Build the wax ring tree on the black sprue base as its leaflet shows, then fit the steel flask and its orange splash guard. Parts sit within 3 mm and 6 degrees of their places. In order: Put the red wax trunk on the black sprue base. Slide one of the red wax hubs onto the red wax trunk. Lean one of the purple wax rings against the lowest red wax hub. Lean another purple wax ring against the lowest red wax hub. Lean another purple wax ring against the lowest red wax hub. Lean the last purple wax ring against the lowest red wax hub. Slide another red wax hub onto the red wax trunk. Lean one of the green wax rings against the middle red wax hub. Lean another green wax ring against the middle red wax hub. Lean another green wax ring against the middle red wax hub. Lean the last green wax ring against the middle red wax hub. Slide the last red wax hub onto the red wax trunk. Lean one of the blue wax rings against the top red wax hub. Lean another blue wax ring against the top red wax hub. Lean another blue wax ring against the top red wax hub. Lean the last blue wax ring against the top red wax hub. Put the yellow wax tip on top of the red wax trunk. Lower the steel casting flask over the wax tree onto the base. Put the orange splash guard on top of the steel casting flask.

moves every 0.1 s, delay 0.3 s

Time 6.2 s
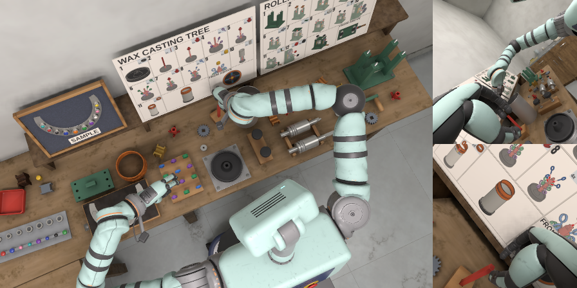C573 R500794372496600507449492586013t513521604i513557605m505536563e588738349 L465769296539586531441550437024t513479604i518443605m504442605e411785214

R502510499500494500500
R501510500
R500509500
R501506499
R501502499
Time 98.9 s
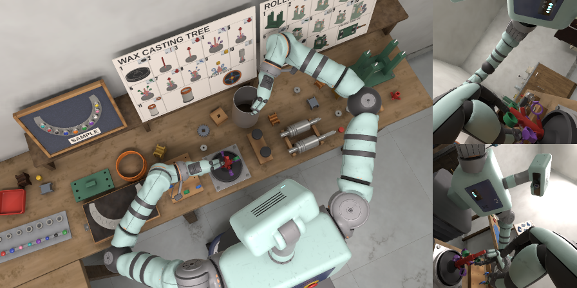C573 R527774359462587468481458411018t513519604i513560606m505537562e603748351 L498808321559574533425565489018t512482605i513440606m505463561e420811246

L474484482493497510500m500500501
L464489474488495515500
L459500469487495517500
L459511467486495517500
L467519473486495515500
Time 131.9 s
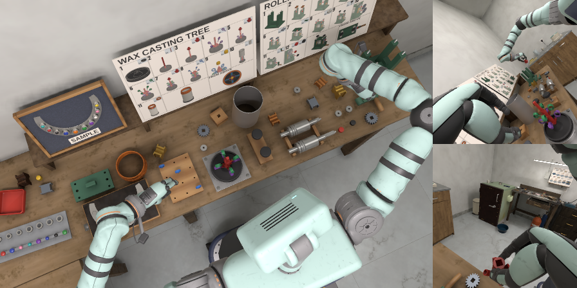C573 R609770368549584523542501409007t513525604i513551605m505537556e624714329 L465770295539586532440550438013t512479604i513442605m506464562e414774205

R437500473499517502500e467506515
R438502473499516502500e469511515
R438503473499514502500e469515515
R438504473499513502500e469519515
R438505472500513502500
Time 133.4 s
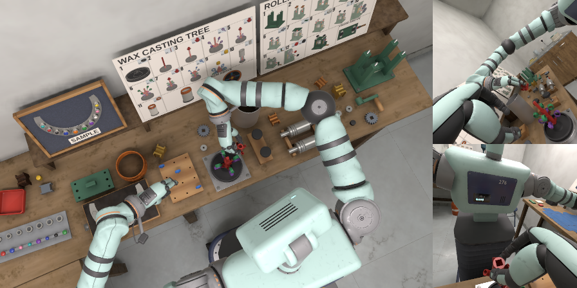C573 R510780326552584486472501404007t513525604i513551605m505537556e563736341 L465770295539586532440550438013t512479604i513442605m506464562e414774205

hold
hold
R501499499
hold
R501500499501499500500
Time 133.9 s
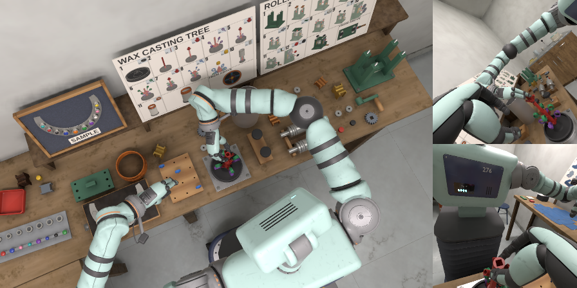C573 R506787324550585483467501406007t513525604i513551605m505537556e560741341 L465770295539586532440550438013t512479604i513442605m506464562e414774205

R502501499504497500500
R503502498504496500500
R502503498
R502506499501499500500
R502511499
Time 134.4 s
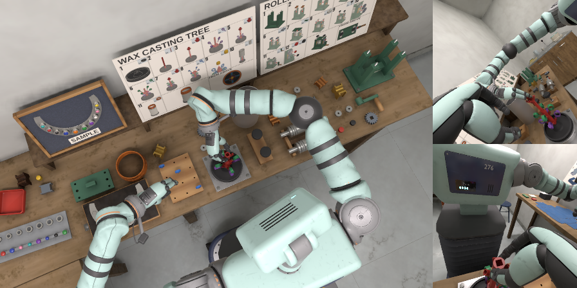C573 R506788324551585488471505405007t513525604i513551605m505537556e559740341 L465770295539586532440550438013t512479604i513442605m506464562e414774205

R501515500500501500500
R500517500
R501516500499501500500
R501512500
R501508500
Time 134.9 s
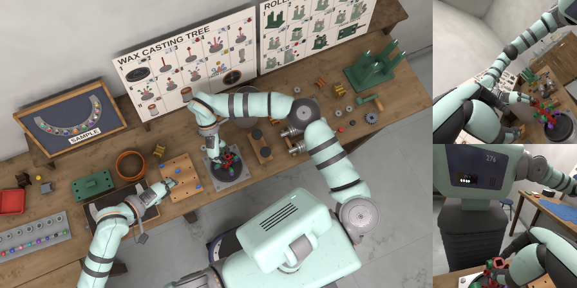C573 R505795324551585488470505405007t513525604i513551605m505537556e558744341 L465770295539586532440550438013t512479604i513442605m506464562e414774205

hold
R502500499
hold
hold
hold
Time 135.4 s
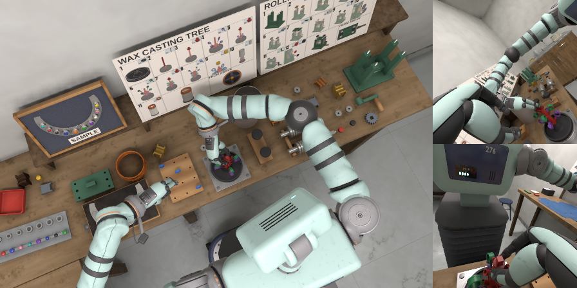C573 R505799324551585487470504405007t513525604i513551605m505537556e558747341 L465770295539586532440550438013t512479604i513442605m506464562e414774205

hold
R502499499
R503499499
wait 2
Rt501504499m500500499 Lt500502500i500498500
Rt500502500i500498500
Rt500499500i500501500m500500501 Lt500502500
Ri500501500m500500501
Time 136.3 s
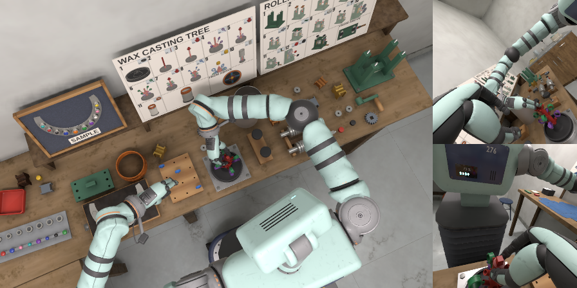C573 R506799324551585488470504405007t513525604i513551605m505537556e558747341 L465770295539586532440550438013t512479604i513442605m506464562e414774205

Rt500498500i500502500
Rt500498500i500503500
Rt500496500i500505500
Rt500496500i500507500m500500502
hold
Ri499503500
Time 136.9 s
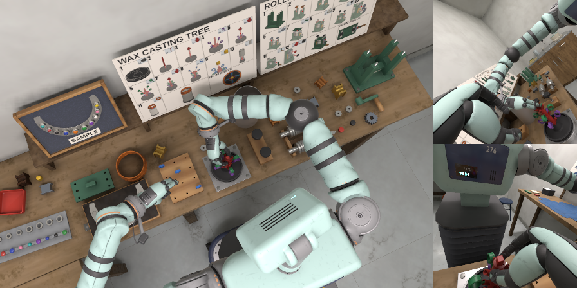C573 R506799324551585488470504405011t513522605i513554606m505537557e558747341 L465770295539586532440550438016t512481604i513440605m506464562e414774205

R501498499m500500502
R497490500 L504506501499502501500
R492481502500501503500m500500502 L507515503498504503500
R495473509498501513500m500500502 L511526506497506505500
R504468518495501524500 L516535509495509507500
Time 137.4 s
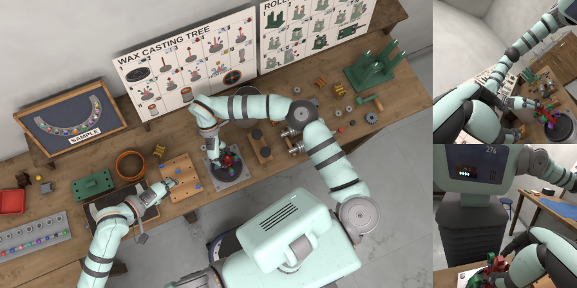C573 R505799324551585487470504405018t513519604i513560606m505537559e557746341 L465770295539586532440550438016t512481604i513440605m506464562e413774206

R519470530494502530500 L520541512495511509500
R532474539494502532500m500500501 L522546514495512510500
R539478542493502530500 L521547513495511510500
R540481542493502528500 L518545510496511510500
R536484536495501525500 L514539507497510509500
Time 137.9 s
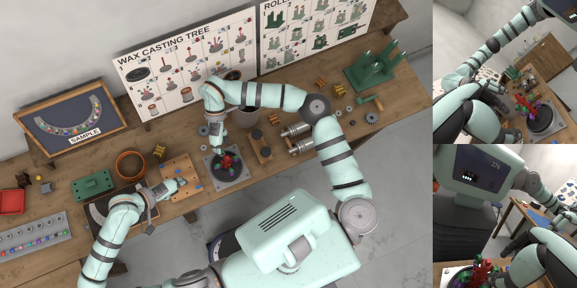C573 R507785335516597480469486406018t513519604i513561606m505537561e578743348 L472789300533593519425538446017t512481604i513440605m506464562e412778219

R530487530495501521500 L511533505498509508500
R522489523496501516500 L508525503499506507500
R516491517497501512500 L505518501500504505500e506513510
R509494509498500507500 L502510500
R503497502 L501503499
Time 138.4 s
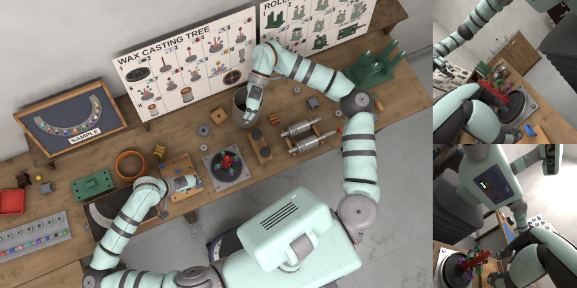C573 R525775356467589470479462410018t513519604i513561606m505537562e600748349 L480813305519598507411520460017t512481604i513440605m506464562e415787232

R500498499500500500500 L501499498500500500500
hold
hold
hold
L501498500
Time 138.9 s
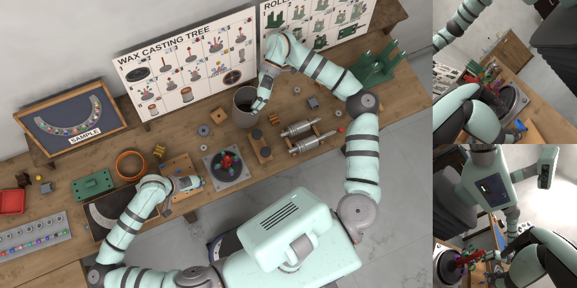C573 R527774359461587468482459411018t513519604i513561606m505537562e602749349 L481816305517598507409518462017t512481604i513440605m506464562e416789233

R500499498
hold
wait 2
L501503500501500499500
L501508500501500498500
L501510500501500498500
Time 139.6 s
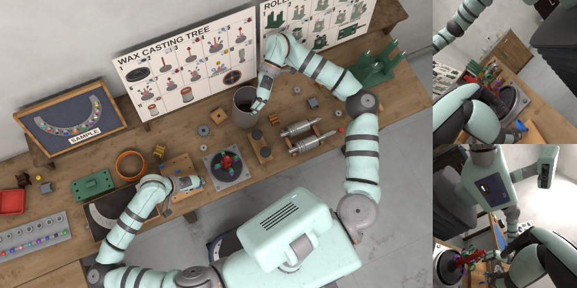C573 R526774359462587468482459411018t513519604i513561606m505537562e601749349 L481816305517598507409518462017t512481604i513440605m506464562e416789233

L502510500
L502508500
L502505500
L502503499
L501500499
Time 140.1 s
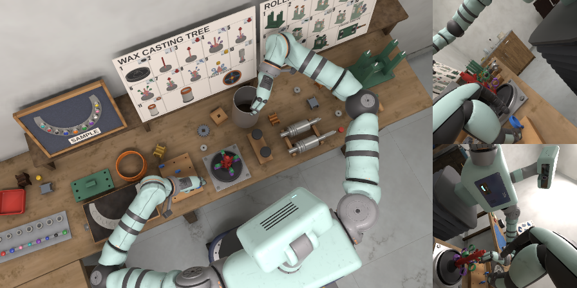C573 R526774359462587468482459411018t513519604i513561606m505537562e601749349 L481821305520598508410521462017t512481604i513440605m506464562e417794232

hold
hold
Lt501497500i500502500
Lt501495500i500504500
Lt500495500i500504500
Lt500495500i500504500
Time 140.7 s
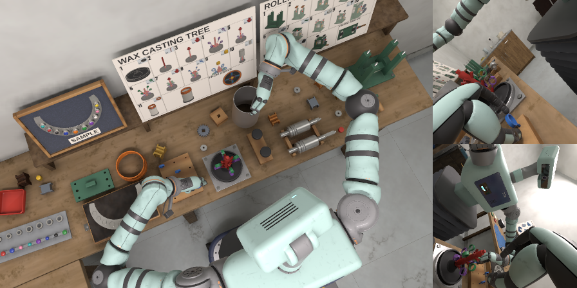C573 R526774359462587468482459411018t513519604i513561606m505537562e601749349 L482823305519598508410521462016t512481604i513440605m506464562e418794232

Lt500496500i500505500
Lt500496500
Lt500498499i500502499
Lm500500498
L501497499
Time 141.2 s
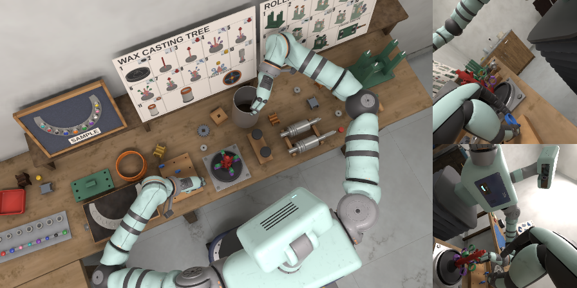C573 R526774359462587468482459411018t513519604i513561606m505537562e601749349 L482823305519598508410521462008t513475605i513445606m506464562e418794232

L501489499500499502500m500500498
L504479500499499504500
L516469503497498510500
L531463506496498515500
L541459508496497516500
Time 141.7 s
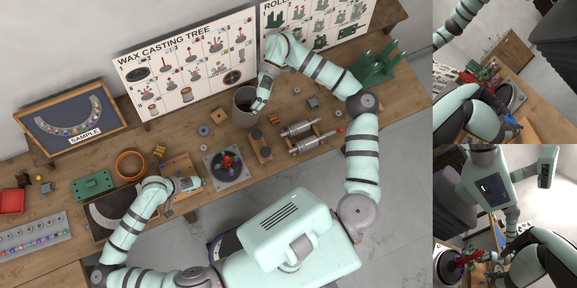C573 R526774359462587468482459411018t513519604i513561606m505537562e601749349 L482818305516598507410518461008t513475604i513445605m506464560e416791234

L547457509495497516500e521458579
L549459513495497517500e535451582
Re498498500 L549463519495497518500e548444576
L545474528495496517500
L539485535495496516500
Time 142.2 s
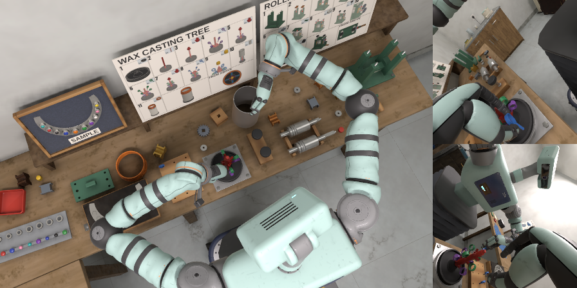C573 R526774359462587468482459411018t513519604i513561606m505537562e601749349 L503798311485599498411486456008t513475604i513445605m506464560e424768272

L529496535495497516500
L517505530496497515500
L503510516497498511500
L494510503499499506500
L493506498
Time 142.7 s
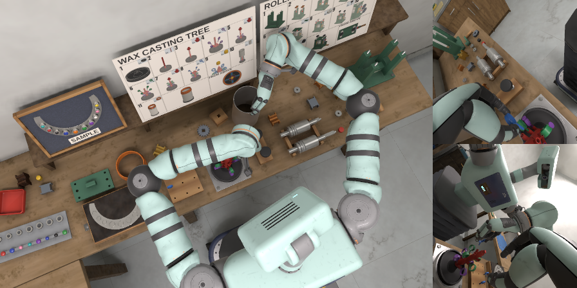C573 R527774359461587468482459411018t513519604i513561606m505537562e601748349 L520792328454588486424453454008t513475604i513445605m506464560e454748297

hold
hold
hold
L497499499502500496500
L493499498504499493500
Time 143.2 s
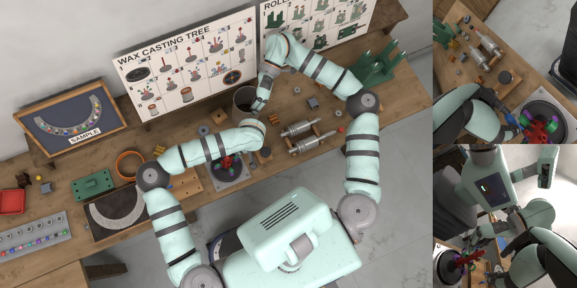C573 R526774359461587468482459411018t513519604i513561606m505537562e602748349 L518795329450585484427449454008t513475604i513445605m506464560e455748297

L492501497503499494500
L494503497
L496504497499500502500
L497504498498499505500
L499503498497498505500
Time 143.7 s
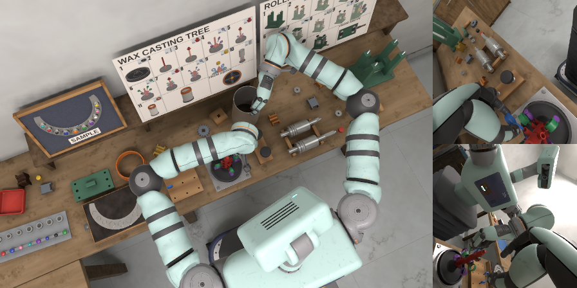C573 R526774359461587468482459411018t513519604i513561606m505537562e602748349 L516797328457589488424456452008t513475604i513445605m506464560e450752295

L499502499497499505500
hold
hold
hold
hold
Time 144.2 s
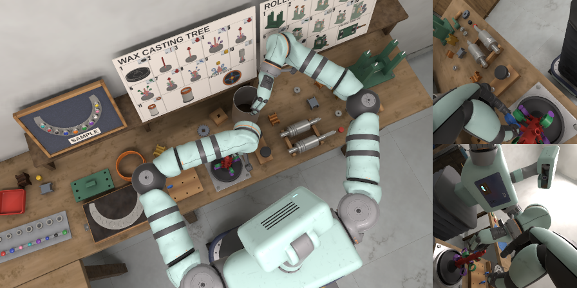C573 R527774359461587468482459411018t513519604i513561606m505537562e602748349 L515799328450585483429448453008t513475604i513445605m506464560e452750296

L500499498
L499499498
L499499498
hold
hold
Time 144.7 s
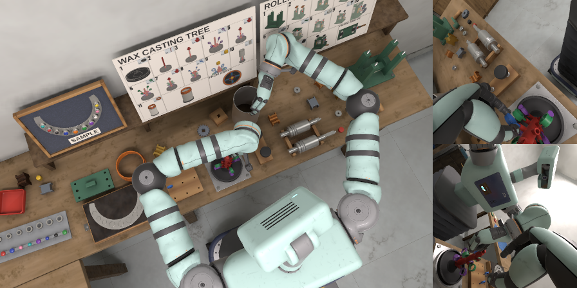C573 R527774359461587468482459411018t513519604i513561606m505537562e602748349 L514799328450585483429448453008t513475604i513445605m506464560e452750296

hold
hold
hold
hold
hold
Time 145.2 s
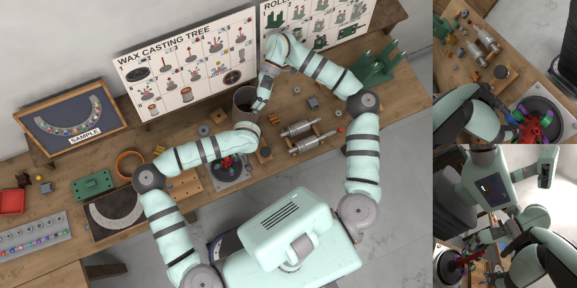C573 R527774359461587468482459411018t513519604i513561606m505537562e602748349 L514799328450585483429448453008t513475604i513445605m506464560e452750296

hold
hold
hold
Lt499499500m500500499
Li500501500
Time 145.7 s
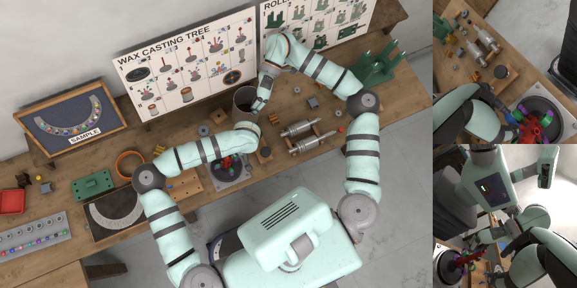C573 R527774359461587468482459411018t513519604i513561606m505537562e602748349 L514799328450585483429448453008t513475604i513445605m506464560e452750296

Lt501500500i500499500m500500501
Lt501501500m500500501
Lt501502500i500498500
Lt500503500i500497500
Lt500504500
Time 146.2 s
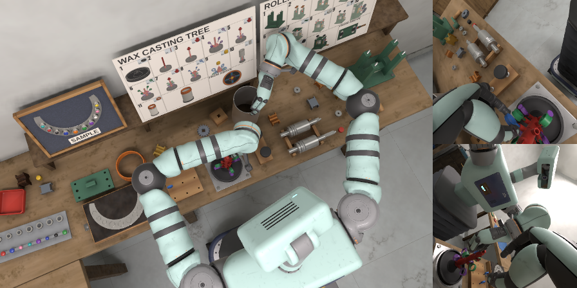C573 R527774359461587468482459411018t513519604i513561606m505537562e602748349 L514799328450585483429448453010t513476604i513444605m506464560e452750296

Li500498500m500500501
Lt500503500
L503492500i500499500m500500502e504501502
L508483502500500499500
L495481506501501495500
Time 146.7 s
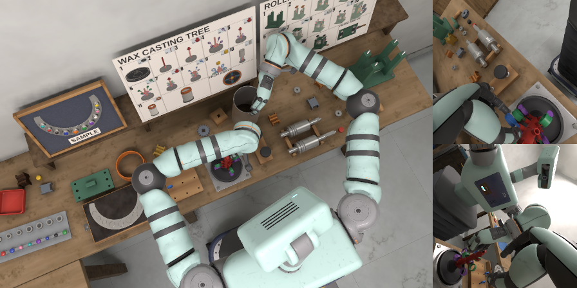C573 R527774359461587468482459411018t513519604i513561606m505537562e602748349 L514799328450585483429448453016t513481604i513441605m506464561e452750296

L471487511502503491500
L451494510502503489500
L439499506501503489500
L439508497501503490500
L444518485501503491500e459532458
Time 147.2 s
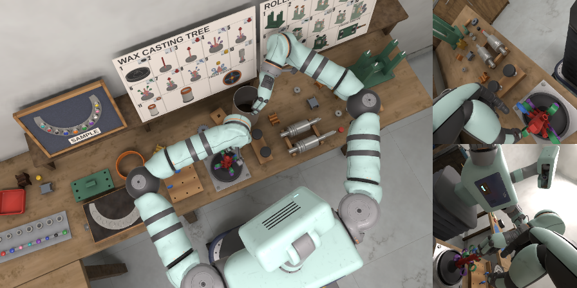C573 R527774359461587468482459411018t513519604i513561606m505537562e601748349 L502793333462591487420460455017t513481604i513440605m506464562e442752291

L450526478500503493500e465534455
L455531477500502494500
L463530479500502495500
L470528483500501496500
L478523488500501497500
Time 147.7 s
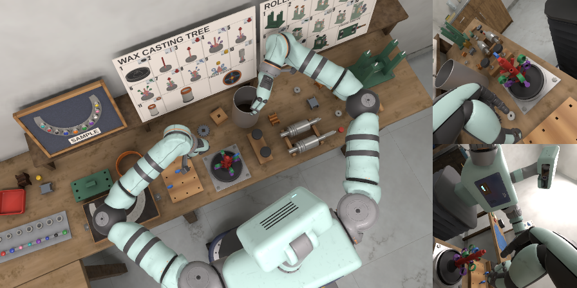C573 R526774359461587468482459411018t513519604i513561606m505537562e602748349 L476804326475596490413473458017t513481604i513440605m506464562e421768267

L486518492499501497500
L493511495499501497500
L498504497
hold
hold
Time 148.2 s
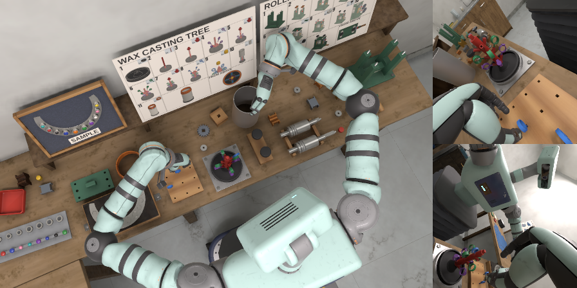C573 R526774359462587468482459411018t513519604i513561606m505537562e601748349 L465816319482598490411480460017t513481604i513440605m506464562e416776254

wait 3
L501498500
hold
hold
L501500499
L500503499501500501500
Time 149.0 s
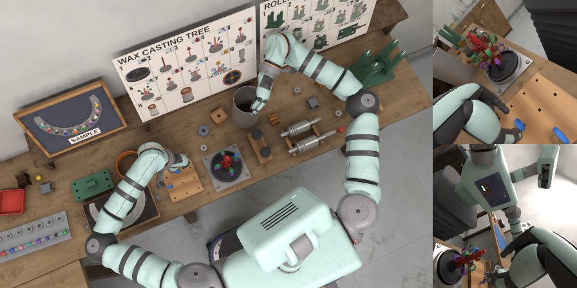C573 R526774359462587468482459411018t513519604i513561606m505537562e601748349 L465816320482598490411479460017t513481604i513440605m506464562e416776254

L499506499502500501500
L498509499502500500500
L498510498
L499508498
L499505499
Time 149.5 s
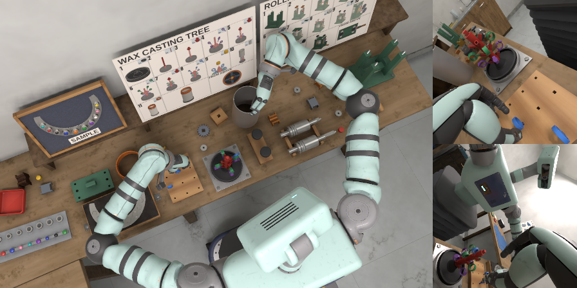C573 R526774359461587468482459411018t513519604i513561606m505537562e601748349 L464819320481598492411480460017t513481604i513440605m506464562e416778253

L500503499
hold
hold
hold
Lt500495500i500504500
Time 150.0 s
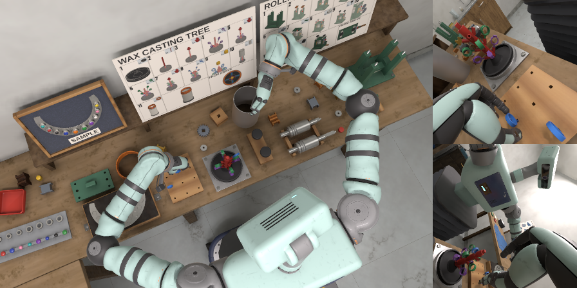C573 R526774359462587468482459411018t513519604i513561606m505537562e601748349 L464823319481598492411480460017t513481604i513440605m506464562e417780252

hold
Li500504500
Lt500496500i500504500
Li500504500
Lt500497500i500504500
Lt500499499i500502499m499500499
Lm500500498
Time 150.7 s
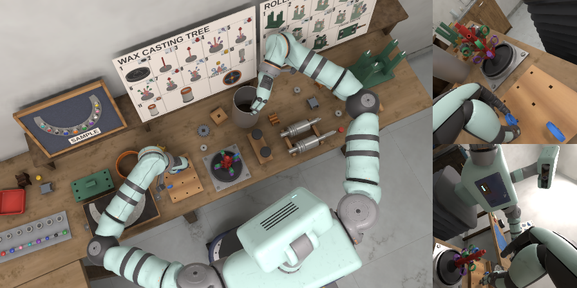C573 R526774359462587468482459411018t513519604i513561606m505537562e601748349 L464823319481598492411480460009t513476604i513445605m506464562e417780252

L500493499t500498499
L500484499500500499500t500496500i500502500m500500498
L504472498502499493500
L510462497505497484500
L519457496507495478500
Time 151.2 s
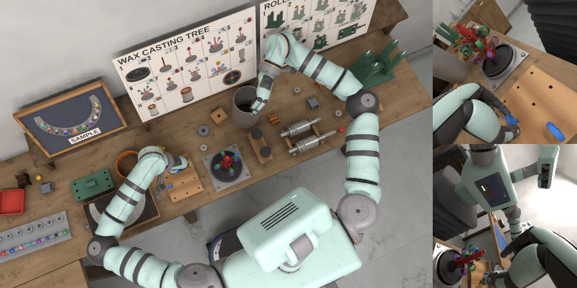C573 R526774359462587468482459411018t513519604i513561606m505537562e601748349 L464821319481598492411480460009t513476604i513446605m506463561e416779252

L529455495507495476500e498507489
L536459495507495476500
L540467496508495476500
L540478498509495476500
L536492500508496477500
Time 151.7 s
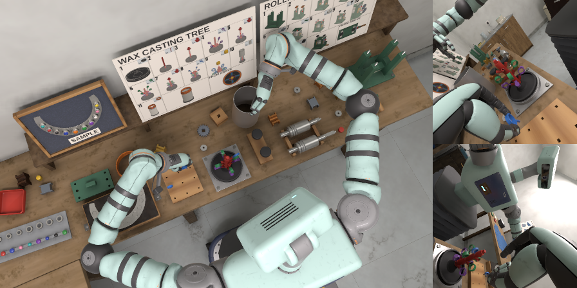C573 R526774358462587468482459411018t513519604i513561606m505537562e601748349 L475800318515599502413514453008t513475605i513445605m505463560e414779246

L528502502507497482500
L519507503505498490500
L511507502502499495500
L505503501
hold
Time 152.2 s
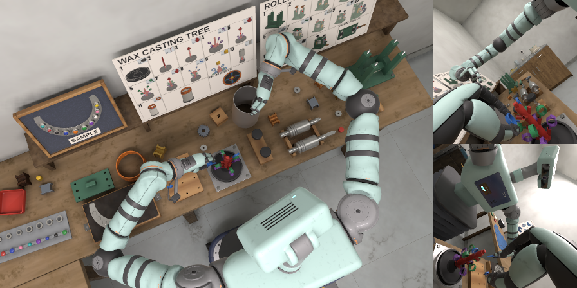C573 R526774359462587468482459411018t513519604i513561606m505537562e601748349 L494794319550585518429552452008t513475605i513445605m505463560e420794244

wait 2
L500500499500500501500
L501502499500501501500
L503502499500501501500
L504503500
L504504500501500498500
